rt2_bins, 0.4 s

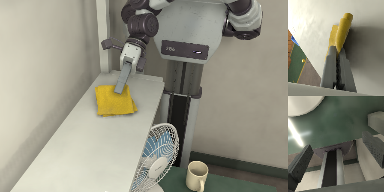R 320 -147 78, 0 0 -100, 0 -100 0, 104. L 508 -153 492, 75 -14 -65, -66 -20 -72, 3. Camera 1099 50 919, -81 -17 -57, -23 97 4

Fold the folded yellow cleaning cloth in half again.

0 128 128 128 128 128 128 0 115 129 116 123 145 128 255
